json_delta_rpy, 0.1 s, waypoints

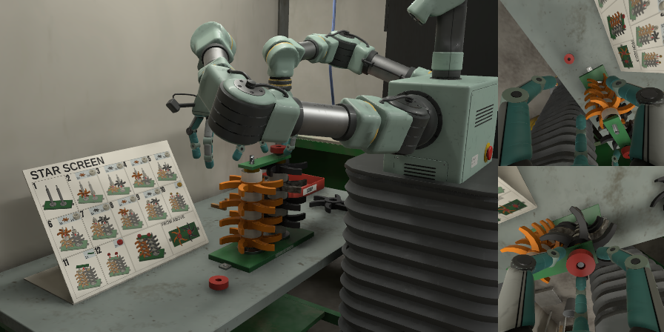R 402 115 1041, 0 0 -100, -76 -66 0, 54, tips 0 -35 147, 30 18 146, -30 17 146. L 387 389 1069, 0 0 -100, 100 0 0, 85, tips 0 51 147, 44 -25 147, -44 -25 147. Base. Camera -348 1234 1331, 59 -77 -25, -80 -61 1

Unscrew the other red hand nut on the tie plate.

{"right": {"position": {"x": -0.2, "y": 0.1, "z": -0.6}, "rotation": {"roll": 0.0, "pitch": 0.0, "yaw": -54.3}, "index": {"index_x": -0.2, "index_y": 0.2, "index_z": 0.0}, "middle": {"middle_x": -0.5, "middle_y": 0.1, "middle_z": -0.1}}, "left": {"position": {"x": 0.4, "y": -0.1, "z": 0.0}, "thumb": {"thumb_x": 0.0, "thumb_y": 0.6, "thumb_z": 0.0}, "index": {"index_x": 0.4, "index_y": -0.1, "index_z": 0.0}, "middle": {"middle_x": -0.4, "middle_y": -0.1, "middle_z": 0.0}}, "base": {"forward": -0.2, "left": 0.0, "turn_left": 0.0}}
